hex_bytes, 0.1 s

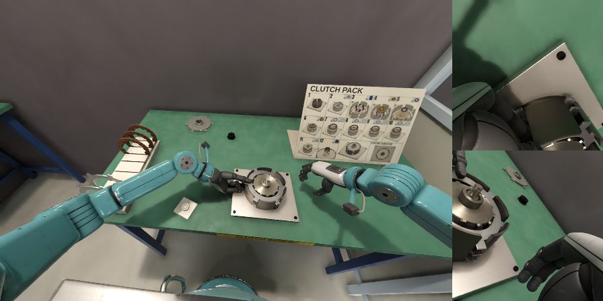R 283 479 283, -5 99 11, -43 -12 89, 40, tips 15 19 124, 23 74 125, 7 74 125. L 75 479 292, 100 -4 -4, -3 -99 17, 0, tips 15 -43 124, 16 -54 125, 7 -45 63. Base. Camera 547, 0 74 68, 100 0 0

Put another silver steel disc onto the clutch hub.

80080080080080080094F8008008008008008008008008007FC8177FC800800800FFF7DA8808407E678D833800800800800800800
